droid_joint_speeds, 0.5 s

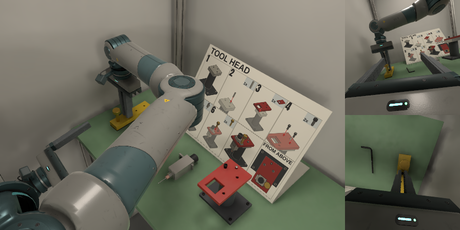R joints 82 -6 -94 68 -96 84 84, 613 153 34, 0 0 -100, 17 98 0, 9. L joints -35 2 -17 132 -37 6 24, 421 88 98, 93 -28 23, -27 -96 -9, 128. Torso joints 720. Base. Camera 58 -461 788, 58 44 -69, 60 -80 0

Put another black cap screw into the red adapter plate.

[0.22, 0.18, 0.12, 0.28, 0.17, 0.17, -0.63, 1.00, 0.00, 0.00, 0.00, 0.00, 0.00, 0.00, 0.00, 0.00, 0.000, 0.000, 0.000, 0.000]
